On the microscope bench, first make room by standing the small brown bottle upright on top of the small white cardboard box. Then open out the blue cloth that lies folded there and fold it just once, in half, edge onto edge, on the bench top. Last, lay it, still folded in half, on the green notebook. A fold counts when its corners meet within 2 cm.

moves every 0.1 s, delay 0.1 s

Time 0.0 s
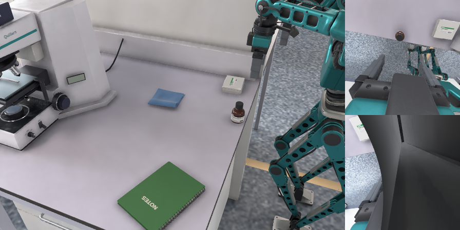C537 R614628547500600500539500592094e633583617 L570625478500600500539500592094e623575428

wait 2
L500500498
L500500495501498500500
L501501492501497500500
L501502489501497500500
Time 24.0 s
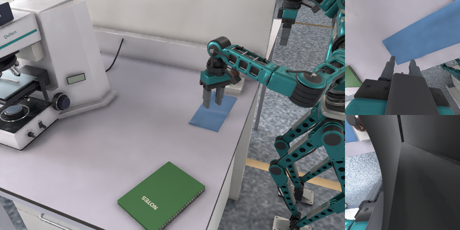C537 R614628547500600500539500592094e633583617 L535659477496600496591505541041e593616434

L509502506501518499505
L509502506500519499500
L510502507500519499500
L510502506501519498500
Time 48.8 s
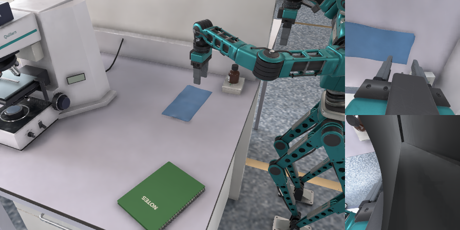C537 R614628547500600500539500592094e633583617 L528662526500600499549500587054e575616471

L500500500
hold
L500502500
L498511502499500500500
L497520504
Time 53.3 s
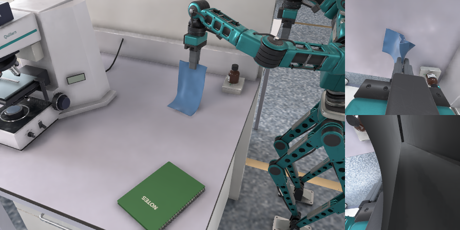C537 R614628547500600500539500592094e633583617 L519639514493599489549513586008e576605474

L490463464494501503500
L489474455491502506500e508485484
L489484448488503509500e510490471
L490492445487503510500
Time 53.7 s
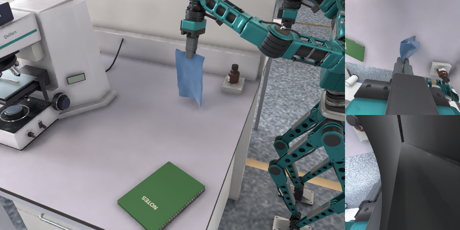C537 R614628547500600500539500592094e633583617 L514623499488597480550524583008e578596472

L491497444487503510500
L491499444487504510500
L492499445487504510500
L492499445487503509500
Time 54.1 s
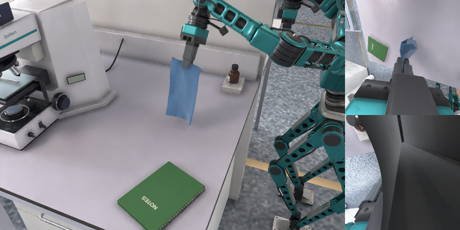C537 R614628547500600500539500592094e633583617 L509621474472589463549546574008e583597456

L491499445487503509500
L491499445488503510500e517508470
L492498445488504510500e518508471
L492498445487504510500e520511472
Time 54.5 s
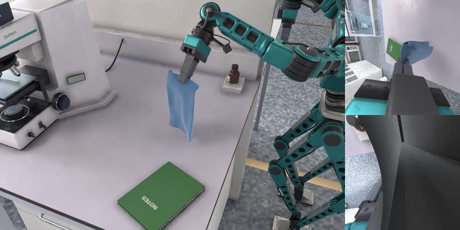C537 R614628547500600500539500592094e633583617 L505620450458575449544566561007e590601442

L492498445487503510500
L492497446487503510500
L492498446487504509500
L492498446487504510500
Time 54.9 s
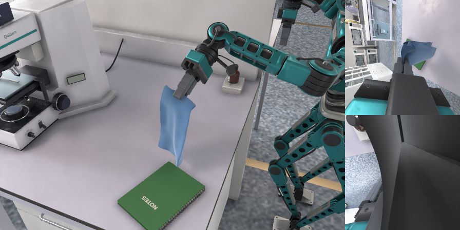C537 R614628547500600500539500592094e633583617 L501619426445557439535582545007e598606431

L492497446487503510500
L493497446487503510500
L491497447488503510500
L480499453491502508500
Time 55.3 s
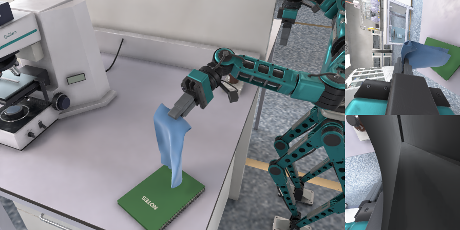C537 R614628547500600500539500592094e633583617 L498618402434535433524593526007e605612424

L468501461494501506500e477492519
L467503470495501504500
L474502475497500504500
L481506481498500503500
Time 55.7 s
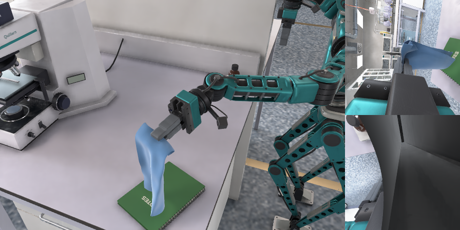C537 R614628547500600500539500592094e633583617 L486619384430522432516598515007e598611430

L486508488498500502500
L496513499502500498500
L508520510509499493500
L518527517513499489500
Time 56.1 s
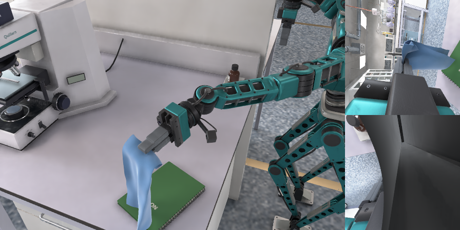C537 R614628547500600500539500592094e633583617 L481623378430520432515598513007e589613440

L523533524514500487500
L525538527514500486500
L526539527514500486500
L525539525514500486500
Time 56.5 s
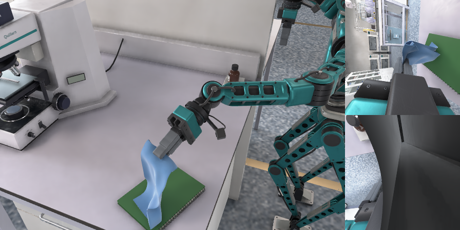C537 R614628547500600500539500592094e633583617 L490636387436545437532589532007e598613430

L523537524514500486500
L520534521515500486500
L516530517515500485500
L510520511511500489500
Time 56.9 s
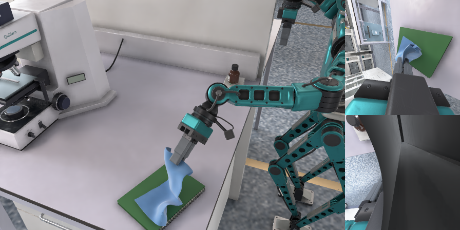C537 R614628547500600500539500592094e633583617 L500652397448569449549573548007e603615426

L503508506
hold
L500500500
hold
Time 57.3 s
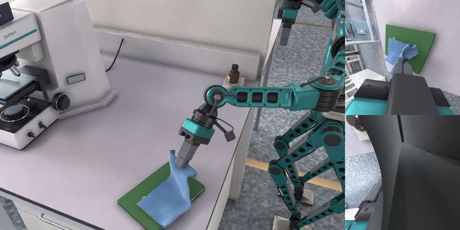C537 R614628547500600500539500592094e633583617 L503657400455578456556563555007e601615427

hold
L506506503504499496500
L512512506508497492500
L516517508511496490500
L517519509513496488500
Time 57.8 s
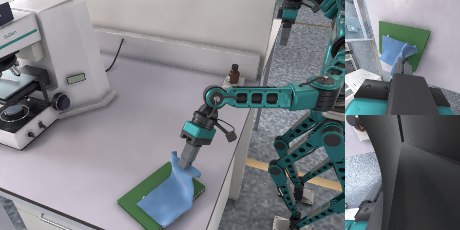C537 R614628547500600500539500592094e633583617 L506661402463584462559554561007e601615427

L516518509514497487500e490498510
L513515508514499488500e487496513
L510511506511500490500e487500513
L508508505509500492515e487502513
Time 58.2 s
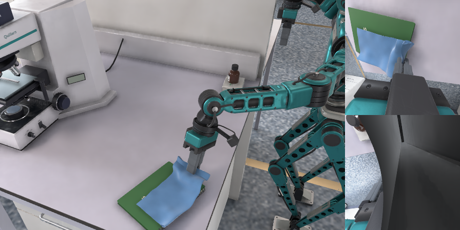C537 R614628547500600500539500592094e633583617 L513668405480596479564529571006e596615431

L508506506507500493500
L508502507506500494521
L509500509506500494500
L512500512507500494500
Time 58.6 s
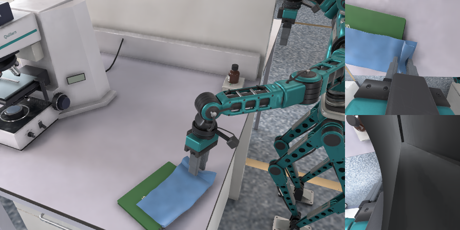C537 R614628547500600500539500592094e633583617 L516670408490599489566515573030e592615436

L515500517509500492500
L517496518510500491500
L510481511504500496500
L500467499496500503497
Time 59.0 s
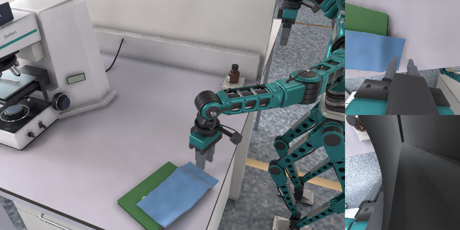C537 R614628547500600500539500592094e633583617 L523668415502600501567498574030e592615436

L491468488491500508500
L485478483488500511492
L482488480487500512500
L482494480487500512500
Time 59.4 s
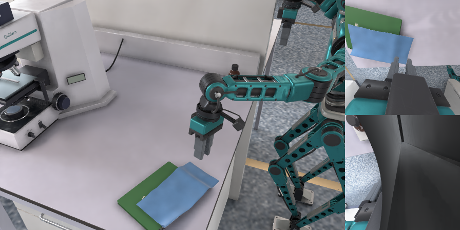C537 R614628547500600500539500592094e633583617 L518656410488598487566517573022e596611432

L485497484488500510500
L489498488491500507500
L494498493496500504500
L498499498499500502497
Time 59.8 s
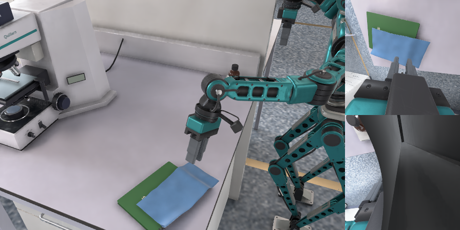C537 R614628547500600500539500592094e633583617 L512655403476593473563537569022e598612430

L500500500500500501497
L500500500500500500497
hold
hold
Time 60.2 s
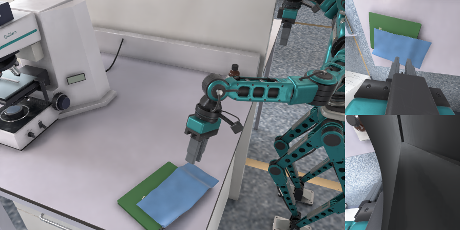C537 R614628547500600500539500592094e633583617 L512655403475593472562538569019e598612430

hold
L497504496497502503500
L493507492494505506493
L490510488492507509500
L488510487491509511496
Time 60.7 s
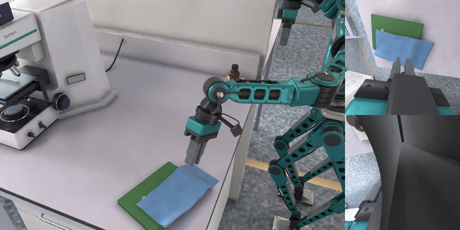C537 R614628547500600500539500592094e633583617 L510656401470590469563543565012e600613428

L487511487491510512500
L487511487490510512500
L488511487490509512500
L489510488491509511494
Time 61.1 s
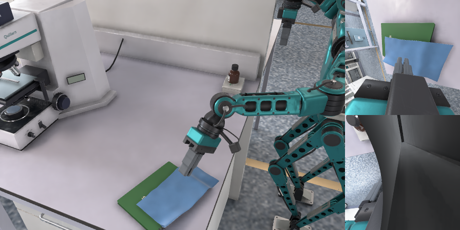C537 R614628547500600500539500592094e633583617 L505661396450578463562562548006e605617423

L491509491493507509500
L493509494495505506500
L496511496
L497513497499501501500
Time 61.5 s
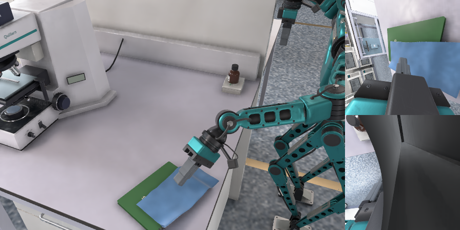C537 R614628547500600500539500592094e633583617 L501665392436566461557575534000e608619422

L497514498
L497513499
L495508499
L492502499
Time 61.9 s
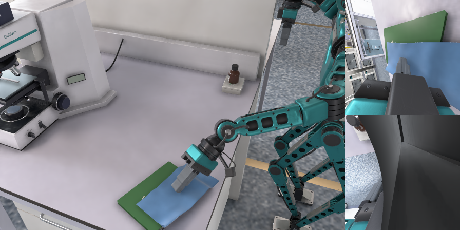C537 R614628547500600500539500592094e633583617 L499671391435566461557576533000e606620423

L491501499e489498508
L491501499e489498508
Le493500505
L498501500
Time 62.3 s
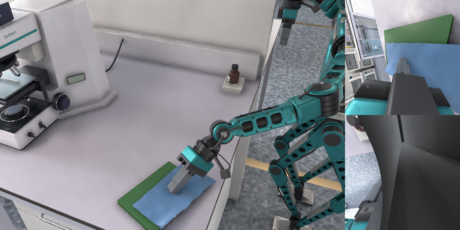C537 R614628547500600500539500592094e633583617 L496672390435565461556576533000e602620426

hold
hold
hold
L494501499500500501500
L488501499
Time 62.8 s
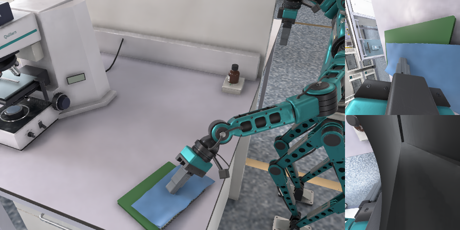C537 R614628547500600500539500592094e633583617 L495672390435565461556576533000e601620427

L486501499499500501500
L487501499499500501500
L487501499499500501500
L488501499
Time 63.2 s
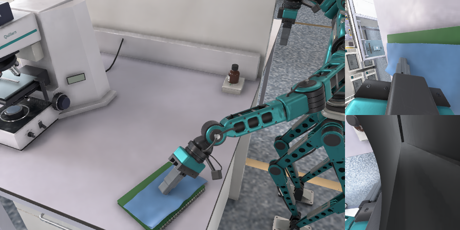C537 R614628547500600500539500592094e633583617 L489672390434564461555577533000e595621432

L493501500500500501500
hold
hold
hold
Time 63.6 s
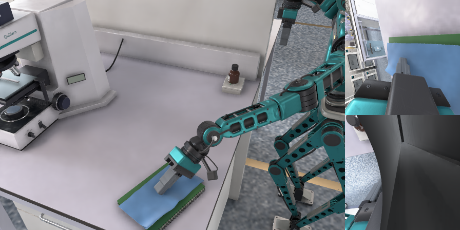C537 R614628547500600500539500592094e633583617 L487672390433563461554578532000e592623436

L501489501
L504476503500500499516
L511468508502500497500
L517467514504500494540
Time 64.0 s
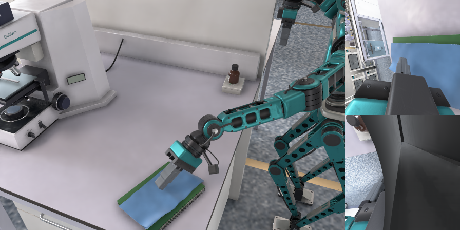C537 R614628547500600500539500592094e633583617 L488665391434564461555577533000e594620434

L523466520506500490540
L528467525508499488540
L530472529509498486540e511488493
L529478531510497485540e503486499
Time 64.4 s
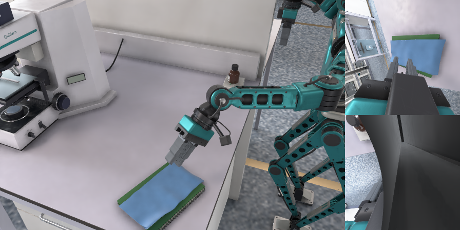C537 R614628547500600500539500592094e633583617 L499650400445576467565564540029e602614426

L528483533511497485539
L529485535512497485540
L529486536512497485535
L528486535511496485533
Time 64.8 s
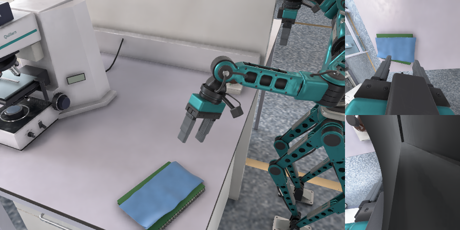C537 R614628547500600500539500592094e633583617 L512643414465591478575541552065e603610426

L524488529509497487500
L518491523508498490500
L510495513505499494500
hold
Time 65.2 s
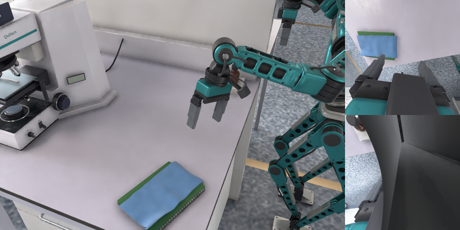C537 R614628547500600500539500592094e633583617 L521638426481598489578522559094e602607427

hold
hold
hold
hold
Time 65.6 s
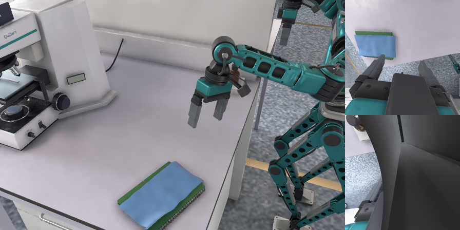C537 R614628547500600500539500592094e633583617 L522638426482598489578521559094e602607428

hold
hold
hold
hold
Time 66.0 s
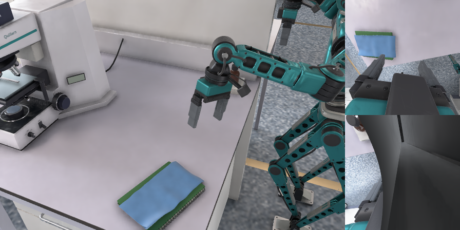C537 R614628547500600500539500592094e633583617 L522638426482598489578521559094e602607428

hold
hold
hold
hold
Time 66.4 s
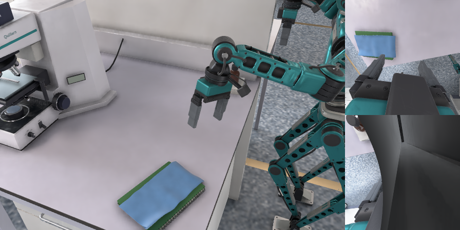C537 R614628547500600500539500592094e633583617 L522638426482598489578521559094e602607428

done
